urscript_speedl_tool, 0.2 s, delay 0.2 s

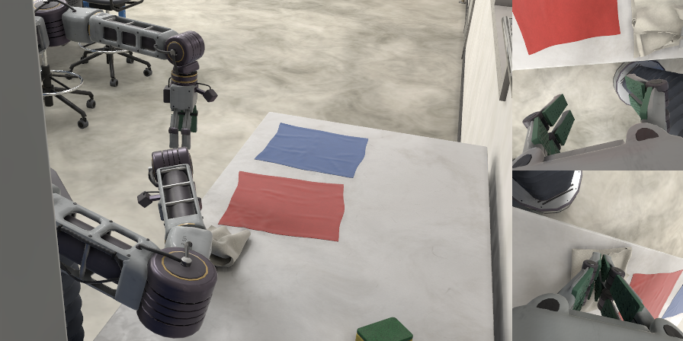R -124 825 1276, 6 92 38, 27 -38 88, 3. L -147 702 1531, -1 100 0, -7 0 -100, 95. Camera 889, 2 46 89, 100 -5 0

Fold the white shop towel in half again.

speedl(in_tool([0.014, -0.051, 0.039, -0.11, 0.03, -0.27]), a=5) # right
rq_move(255) # right
speedl(in_tool([0.000, 0.000, 0.000, 0.00, 0.00, 0.00]), a=5) # left
rq_move(39) # left
